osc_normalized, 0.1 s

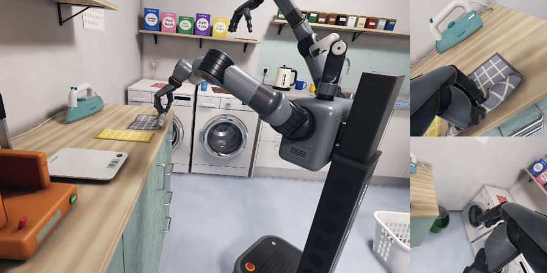R 534 -53 1361, 0 0 -100, 100 0 0, 96, tips 17 -13 122, 29 106 124, 6 107 125, -18 107 121. L 658 294 966, -5 -12 -99, -69 -72 12, 0, tips 16 -40 122, 24 -56 124, 6 -57 124, -13 -52 121. Camera -252 971 1282, 63 -68 -36, -71 -70 9

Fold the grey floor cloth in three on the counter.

[0.000, 0.000, 0.000, 0.000, 0.000, 0.000, -1.00, 0.000, 0.000, 0.000, 0.000, 0.000, 0.000, 0.000, 0.000, 0.000, 0.000, 0.000, 0.000, -0.026, -0.026, -0.049, -0.011, 0.011, 0.000, 1.00, 0.000, 0.000, 0.000, 0.000, 0.000, 0.000, 0.000, 0.000, 0.000, 0.000, 0.000, 0.000]
